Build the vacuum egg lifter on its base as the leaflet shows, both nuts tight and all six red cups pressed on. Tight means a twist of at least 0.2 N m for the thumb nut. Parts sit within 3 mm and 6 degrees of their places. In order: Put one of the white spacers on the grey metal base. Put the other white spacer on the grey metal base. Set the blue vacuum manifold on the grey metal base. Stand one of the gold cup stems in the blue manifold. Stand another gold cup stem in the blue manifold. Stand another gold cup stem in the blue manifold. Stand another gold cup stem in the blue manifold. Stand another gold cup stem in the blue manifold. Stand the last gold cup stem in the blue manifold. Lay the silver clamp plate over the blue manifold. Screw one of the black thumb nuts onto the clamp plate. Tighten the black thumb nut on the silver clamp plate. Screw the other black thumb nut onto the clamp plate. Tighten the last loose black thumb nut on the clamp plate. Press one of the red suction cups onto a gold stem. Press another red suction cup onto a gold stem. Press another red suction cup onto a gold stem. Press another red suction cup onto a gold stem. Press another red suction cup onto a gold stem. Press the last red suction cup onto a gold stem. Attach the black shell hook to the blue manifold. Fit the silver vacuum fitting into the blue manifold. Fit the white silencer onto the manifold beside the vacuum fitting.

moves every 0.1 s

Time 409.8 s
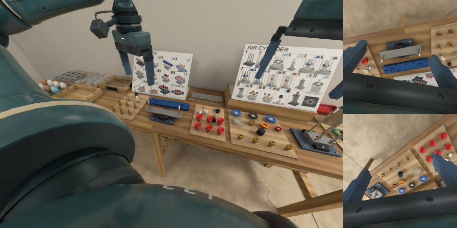C543 R562531303500600500425500566110e589488234 L473544341500600500424499565110e406507312 E541542

hold
B501502503
B505506511
B511512521
B516519532
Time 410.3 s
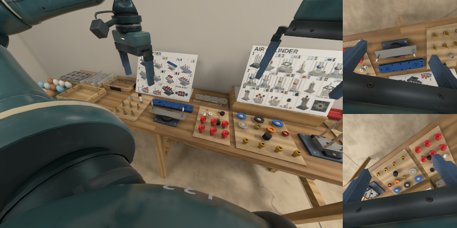C543 R562531303500600500425500566110e589488232 L473544341500600501424499565110e407507312 E541542

B520525542
B524530550
B526533556
B528536559
B529537561
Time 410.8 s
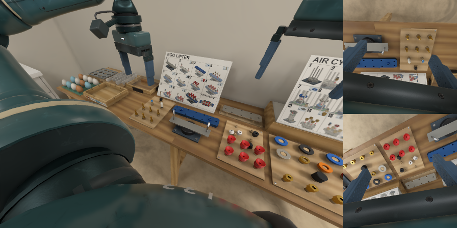C543 R562531303500600500425500566110e589488229 L473544341500600501424499565110e408507312 E541542

B529537562
B528536561
B526534557
B524531552
B521526544
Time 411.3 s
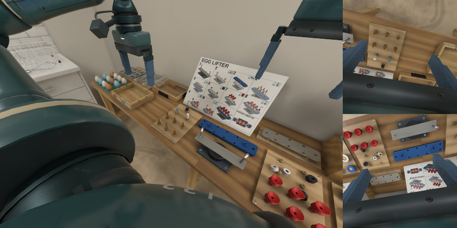C543 R562531303500600499425501566110e589488230 L473545340500600500424500565110e407507312 E541542

B517520535
B512515526
B507509515
hold
hold
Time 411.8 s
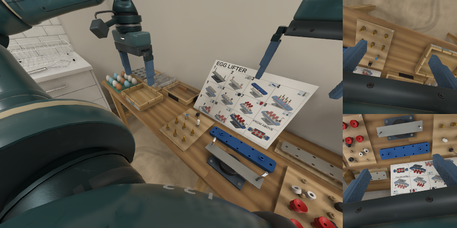C543 R562531303500600499425501566110e589488234 L473545341500600500424500565110e406507312 E541542

hold
hold
hold
E495501
E474504
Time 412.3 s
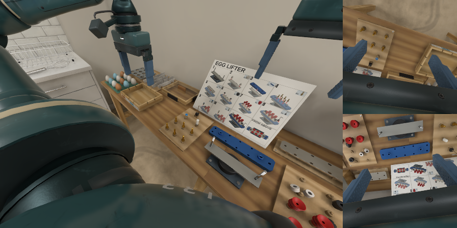C543 R561531303500600500424500565110e588488235 L472544340500600501423499564110e405507311 E541542

E442509
E408514
E385517
E380518
E393516
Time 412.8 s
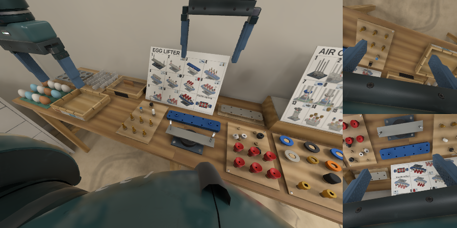C547 R517529324500600500402500520110e574486277 L421543313499600500402499519110e376505255 E511547

E424512
hold
hold
hold
hold
hold
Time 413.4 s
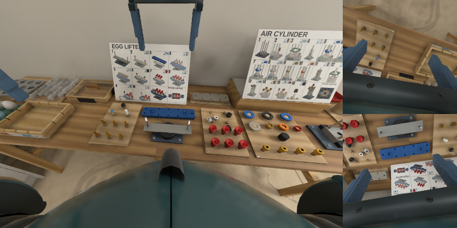C549 R497528326500600500400500499110e563486292 L406542296499600500400499499110e374505230 E500549

hold
hold
R506508501500502500460
R513517503500505500460
R522527506500508500460
R528534508500510500460
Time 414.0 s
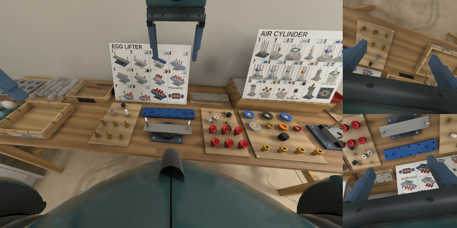C549 R504537328500600500400500508087e569488293 L406542296500600500400500499110e374505230 E500549

R532539508500511500460e530510501
R533540508500512500460e529510500
R532540508500512500461e527512500
R533541508500512500500
R533541508500512500500
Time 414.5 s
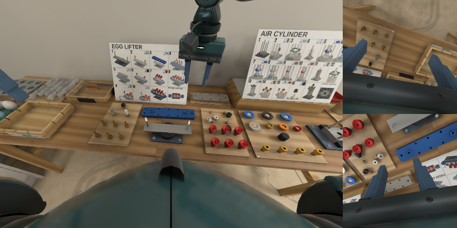C549 R521559332500600500405500530042e584494293 L406542296500600500400500499110e374505230 E500549

R532539508500511500500
R533541508500512500500e521515499
R533541509500512500500
R533541508500512500500
R533541508500512500500
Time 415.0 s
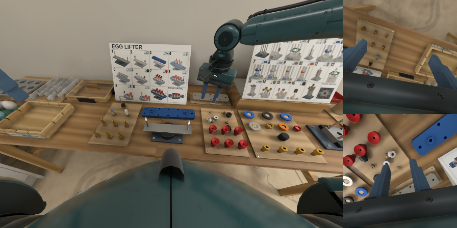C549 R539581336500600499413500550034e596504293 L406542296500600500400500499110e374505230 E500549

R533540508501511500500e521525499
R533540508501511499500e520528499
R531539508500511500500e519532499
R527537507500510500500e515528499
R518531504500507500500
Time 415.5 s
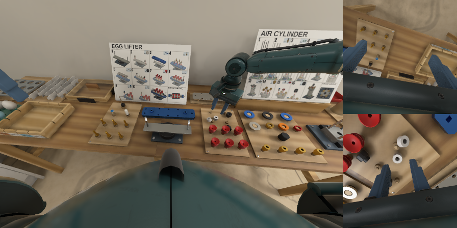C549 R555601340500600499425500566034e606519292 L406542296499600500400499499110e374505230 E500549

R508523502
R503512501
hold
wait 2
R500500500
hold
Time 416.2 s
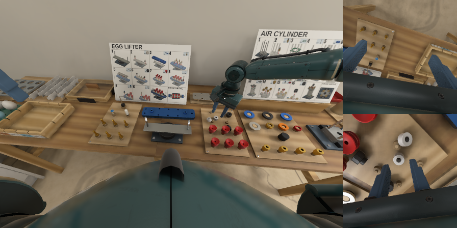C549 R556606341500600500426500567034e606522293 L406542296499600500400499499110e374505230 E500549

R500505499500501500500
R499513498e501511502
R499519498e501516503
R500519499e500513503
R500514500e499509503
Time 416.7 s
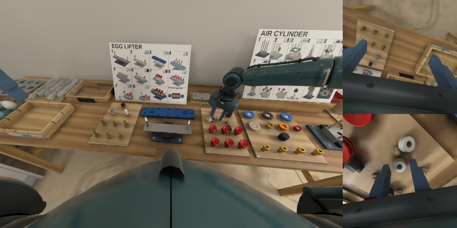C549 R556613340500600499426500568034e607526294 L406542296499600500400499499110e374504230 E500549

R500507500
hold
hold
R500500500500500499478
hold
